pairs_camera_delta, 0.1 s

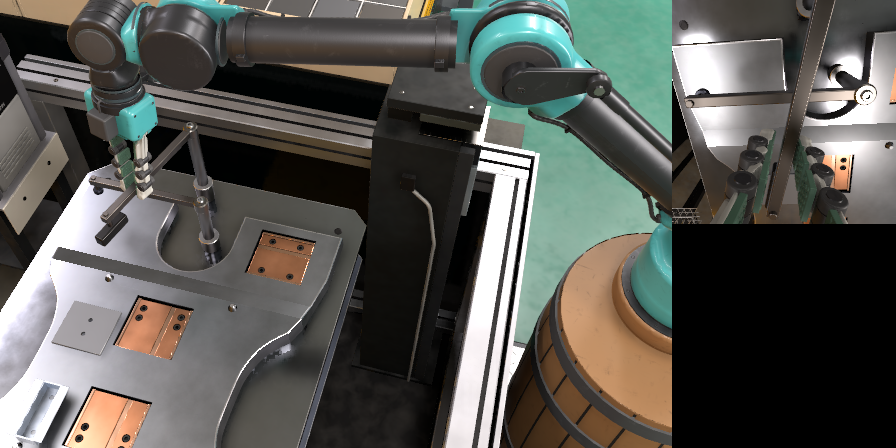R -297 -63 1064, -6 68 73, 86 41 -31, 19. Camera 990, 0 -60 -80

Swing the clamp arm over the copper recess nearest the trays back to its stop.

position x=-5 y=-3 z=+2 rotation rx=-0.1 ry=+1.4 rz=+1.9 grip=-1
